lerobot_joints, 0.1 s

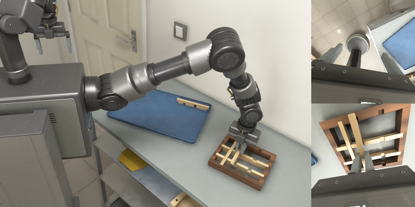R joints 20 123 -98 99 -15 22 -58, 34 -746 71, -1 -1 -100, -67 -74 1, 11. L joints 144 -6 -121 93 -47 51 -165, 457 -21 340, 0 0 -100, 0 -100 0, 110. Torso joints 783. Base. Camera -700 -297 938, 77 -11 -62, -13 -99 1
{"right_j1.pos": 19.8, "right_j2.pos": 123.1, "right_j3.pos": -97.9, "right_j4.pos": 99.0, "right_j5.pos": -14.6, "right_j6.pos": 21.8, "right_j7.pos": -57.9, "right_grip.pos": 10, "left_j1.pos": 144.2, "left_j2.pos": -6.1, "left_j3.pos": -121.5, "left_j4.pos": 93.4, "left_j5.pos": -46.8, "left_j6.pos": 51.4, "left_j7.pos": -165.4, "left_grip.pos": 100, "t1.pos": 783.1, "forward.pos": 0.0, "left.pos": 0.0, "turn_left.pos": 0.0}

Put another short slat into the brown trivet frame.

{"right_j1.pos": 19.9, "right_j2.pos": 123.0, "right_j3.pos": -97.9, "right_j4.pos": 99.0, "right_j5.pos": -14.6, "right_j6.pos": 21.7, "right_j7.pos": -57.8, "right_grip.pos": 0, "left_j1.pos": 144.1, "left_j2.pos": -6.1, "left_j3.pos": -121.5, "left_j4.pos": 93.4, "left_j5.pos": -46.8, "left_j6.pos": 51.4, "left_j7.pos": -165.4, "left_grip.pos": 100, "t1.pos": 783.1, "forward.pos": 0.1, "left.pos": 0.0, "turn_left.pos": 0.0}
